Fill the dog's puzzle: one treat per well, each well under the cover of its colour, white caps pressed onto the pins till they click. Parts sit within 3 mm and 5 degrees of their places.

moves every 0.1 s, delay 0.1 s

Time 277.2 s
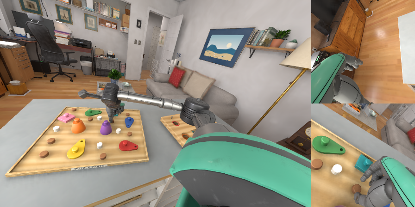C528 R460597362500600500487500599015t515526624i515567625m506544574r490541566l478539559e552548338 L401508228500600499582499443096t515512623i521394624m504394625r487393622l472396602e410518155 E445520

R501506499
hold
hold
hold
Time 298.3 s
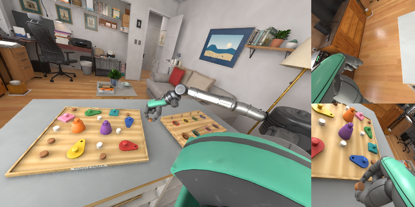C528 R513585363500600500403500525008t515530624i515562625m507544566r491540558l479540552e602529305 L401508228500600499582500443096t515512623i521394624m504394625r487393622l472396602e410518155 E445520

R552496524500512500500m500501498l500501499e506502489
R553497523500512500500r500501499
R553498521500512500500
R553499519500511499500
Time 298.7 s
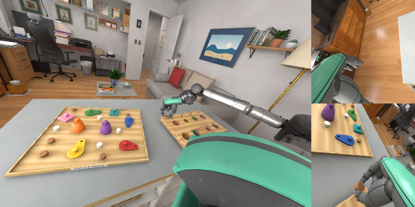C528 R535583373499600500409499542008t515530624i515562625m507545563r490541557l478541551e607529296 L401508228500600499582499443096t515512623i521394624m504394625r487393622l472396602e409518155 E445520

R553499518500511499500m499500499r500501499
R554499517500512500500
R555500516500512500500
R555500514500512499500
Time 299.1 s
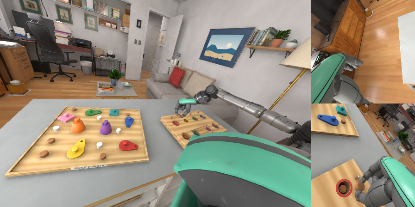C528 R557582381499600500418499557008t515530624i515562625m506545563r490542556l478541551e609530290 L401508228500600499582499443096t515512623i521394624m504394625r487393622l472396602e410518155 E445520

R556501513500512499500
R556501512500512500500
R555502510500512500500
R556503509501512499500
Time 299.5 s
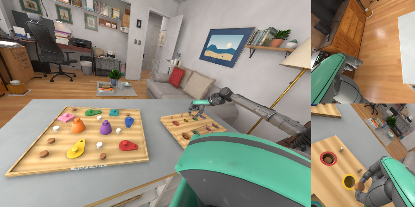C528 R577582386499600500427500568008t515530624i515562625m506545562r490542556l478541551e610531288 L401508228500600499582500443096t515512623i521394624m504394625r487393622l472396602e410518155 E445520

R556504507501512499500
R556505505500512500500
R556506502500512500500
R555507501500512499500
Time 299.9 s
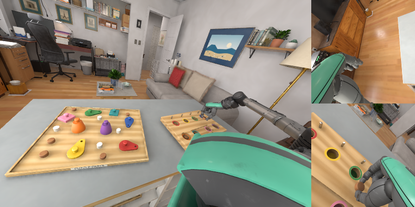C528 R600584390499600500440500580008t515530624i515562625m506545562r490542556l478541551e610533288 L401508228500600499582500443096t515512623i521394624m504394625r487393622l472396602e410518155 E445520

R550509498500510499500
R543511496500507500500
R530512496500504500500
R517511497500502499500
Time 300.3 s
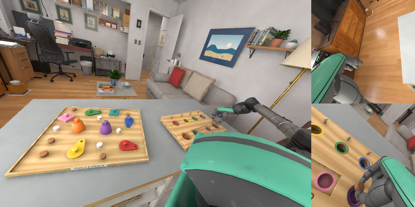C528 R623588389499600500453500588008t515530624i515562625m506545562r490542556l478541551e610536290 L401508228500600499582500443096t515512623i521394624m504394625r487393622l472396602e409518155 E445520

R508507498
hold
hold
hold
R501505500
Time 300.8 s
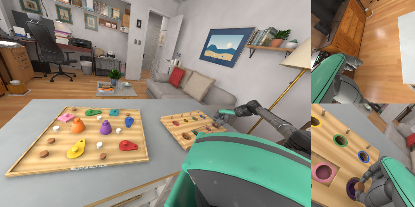C528 R625590389500600500454500589008t515530624i515562625m506545562r490542556l478541551e610538291 L401508228500600499582500443096t515512623i521394624m504394625r487393622l472396602e410518155 E445520

R501510500
R501510500
R501507500
hold
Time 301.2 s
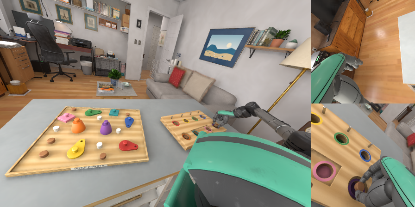C528 R625593389500600500454500589008t515530624i515562625m506545562r490542556l478541551e609539291 L401508228500600499582500443096t515512623i521394624m504394625r487393622l472396602e409518155 E445520

hold
hold
Rt501504499i501496499
Rt499500500i500499500
Rt500499500i500501500
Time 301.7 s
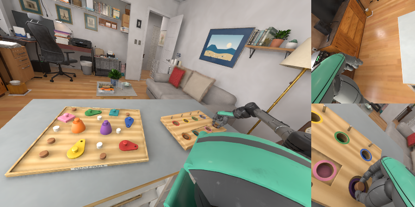C528 R625594389500600500454500589008t515530624i515562625m506545562r490542556l478541551e609539291 L401508228500600499582500443096t515512623i521394624m504394625r487393622l472396602e409518155 E445520

Rt500499500i500502500
Rt500498500i500502500
Rt500497500i500503500
hold
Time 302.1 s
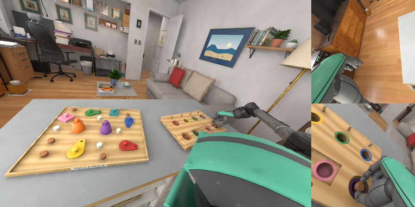C528 R625594389500600500454500589011t515528624i515565626m506545562r490542556l478541551e609539291 L401508228500600499582500443096t515512623i521394624m504394625r487393622l472396602e409518155 E445520

Rt501499500i500502500m500499505r500500503l500500503
Rm500499506r500499504l500499503
Rm500499509r500500505l501498506
R501496500r500499505
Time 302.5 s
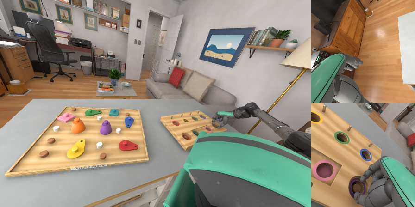C528 R625594389500600500454500589014t515526624i515567626m506544565r490542558l478541553e609539291 L401508228500600499582500443096t515512623i521394624m504394625r487393622l472396602e409518155 E445520

R501487500m500500502r500498503
R493479500500499500500m500501502r500499503l500500502
R479473500500496500500
R464474499500492500500m500500502r500500502l500500502
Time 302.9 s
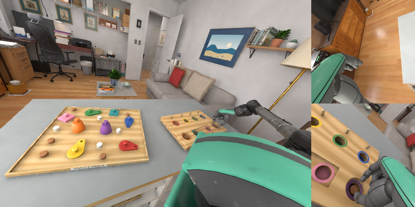C528 R624589389500600500453500588014t515526624i515567626m506543571r490540563l479539558e610537290 L401508228500600499582500443096t515512623i521394624m504394625r487393622l472396602e409518155 E445520

R453478498500488500500m500500502e500485496
R447484496500486501500r500500501e499487498
R445488494500486501500
R444491493500486501500
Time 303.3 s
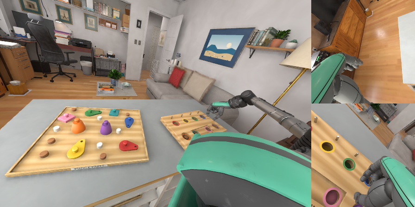C528 R606579389501600500440500580014t515526624i515567626m506543574r490540565l479539560e610531287 L401508228500600499582500443096t515512623i521394624m504394625r487393622l472396602e409518155 E445520

R444491492500486500500
R444493490500486500500
R444494489500487501500
R444495489500488501500
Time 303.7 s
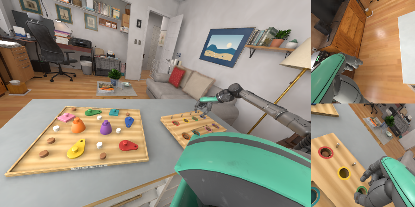C528 R582575385501600500426501567014t515526624i515567626m506543574r490540566l479539560e610529286 L402507228500600499582500443096t515512623i521394624m504394625r487393622l472396602e410518155 E445520

R444496488500488501500
R444497487500488501500
R444498486499489501500
R444498485500489501500
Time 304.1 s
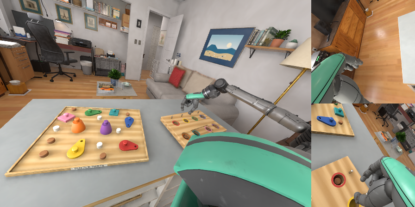C528 R558573380500600501415500553014t515526624i515567626m506543574r490540566l479539560e609528289 L402508228500600499582500443096t515512623i521394624m504394625r487393622l472396602e410518155 E445520

R445498484500490501500
R445498484500490500500
R445499484500490500500
R445500483500491501500
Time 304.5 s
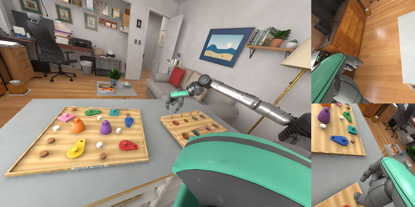C528 R535572373501600500408500539014t515526624i515567626m506543574r490540566l479539560e606527296 L402507228500600499582500443096t515512623i521394624m504394625r487393622l472396602e409518155 E445520

R446500482500491501500
R446500481500491501500
R446501481500492500500
R446501480500492500500
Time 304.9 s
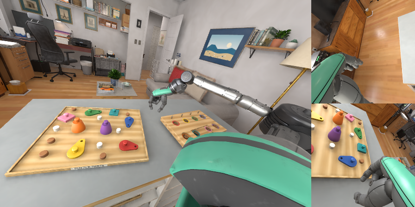C528 R511572366500600500404500526014t515526624i515567626m506543574r490540566l479539560e601527306 L402507228500600499582500443096t515512623i521394624m504394625r487393622l472396602e409518155 E445520

R446502480500492501500
R447502479500493501500
R447503478501493501500
R447503477501493501500
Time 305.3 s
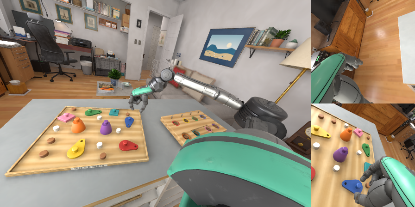C528 R488573358500600500401501515014t515526624i515567626m506543574r490540566l479539560e590531319 L402508228500600499582500443096t515512623i521394624m504394625r487393622l472396602e410518155 E445520

R448504477500493501500
R448505477500494500500
R448505476500494500500e444522526
R449506475500494501500
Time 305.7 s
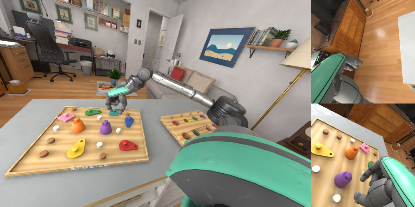C528 R469574350500600500400500506014t515526624i515567626m506543574r490540566l479539560e573540332 L402507228500600499582500443096t515512623i521394624m504394625r487393622l472396602e410518155 E445520

R449506474501494501500
R450509473501495501500
R451510472500495501500
R452512471500495500500
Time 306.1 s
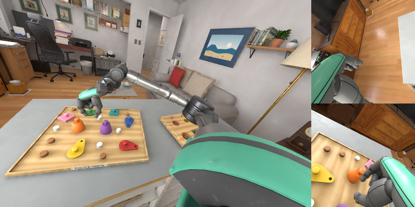C528 R444577338500600500400500497014t515526624i515567626m506543574r490540566l479539560e552547338 L402507228500600499582500443096t515512623i521394624m504394625r487393622l472396602e410518155 E445520

R453515471501495500500
R458518472501495501500
R466522475
R477522482500498501500
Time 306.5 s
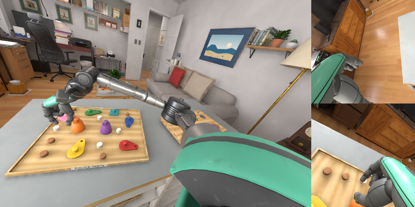C528 R424583326501600500401501489014t515526624i515567626m506543574r490540566l479539560e532552338 L402508228500600499582500443096t515512623i521394624m504394625r487393622l472396602e410518155 E445520

R489520490e485506495
R497514496
hold
hold
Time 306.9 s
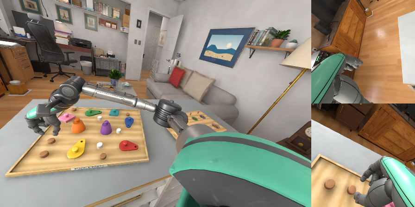C528 R417591321500600500401500487014t515526624i515567626m506543574r490540566l479539560e525555336 L401508228500600499582500443096t515512623i521394624m504394625r487393622l472396602e410518154 E445520

hold
R502510498
R503519497
R503520498
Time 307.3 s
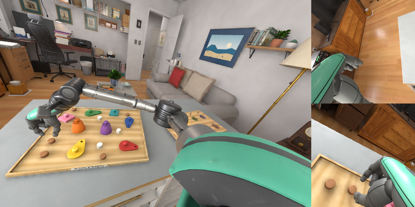C528 R417592321500600500401500488014t515526624i515567626m506543574r490540566l479539560e526556336 L401508228500600499582499443096t515512623i521394624m504394625r487393622l472396602e410518155 E445520

R502514499
R502508499
hold
hold
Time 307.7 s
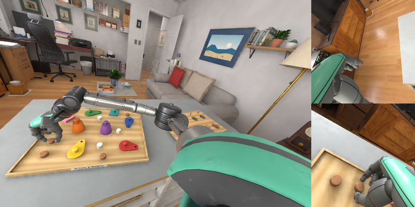C528 R418599320500600500401500488014t515526624i515567626m506543574r490540566l479539560e527558336 L401508228500600499582499443096t515512623i521394624m504394625r487393622l472396602e410518154 E445520

hold
Rt500504500i500495500
hold
Rt500504500i500494500
Rt499504500i500494500
